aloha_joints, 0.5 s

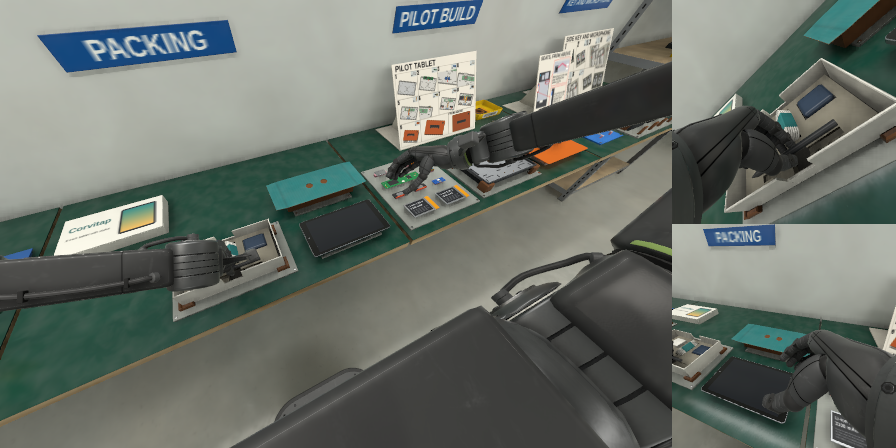R joints -2 132 -32 119 -147 -28 -61, 422 -334 191, 0 64 -77, 100 0 0, 50, tips 13 8 105, 18 71 106, 3 71 105, -10 71 102, -23 73 92. L joints 99 33 -118 125 45 -75 110, 460 84 51, -1 0 -100, -100 -9 1, 6, tips 13 -29 105, 20 -46 106, 5 -48 105, -8 -34 54, -18 -33 49. Torso joints 680. Base. Camera 122 -34 525, 58 -27 -77, -43 -91 0
[1.724, 0.576, -2.060, 2.181, 0.779, -1.318, 1.912, 0.08, 0.013, -0.029, 0.105, 0.020, -0.046, 0.106, 0.005, -0.048, 0.105, -0.008, -0.034, 0.054, -0.018, -0.033, 0.049, -0.041, 2.306, -0.554, 2.083, -2.573, -0.481, -1.059, 0.62, 0.013, 0.008, 0.105, 0.018, 0.071, 0.106, 0.003, 0.071, 0.105, -0.010, 0.071, 0.102, -0.023, 0.073, 0.092, 0.680, 0.000, 0.000, 0.000]

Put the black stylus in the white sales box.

[1.733, 0.535, -2.148, 2.158, 0.737, -1.266, 1.981, 0.02, 0.013, -0.031, 0.104, 0.019, -0.045, 0.105, 0.005, -0.047, 0.105, -0.008, -0.034, 0.054, -0.018, -0.033, 0.049, -0.042, 2.305, -0.553, 2.083, -2.573, -0.481, -1.059, 0.62, 0.013, 0.008, 0.105, 0.018, 0.070, 0.106, 0.003, 0.070, 0.105, -0.010, 0.071, 0.102, -0.023, 0.073, 0.092, 0.680, 0.000, 0.000, 0.000]
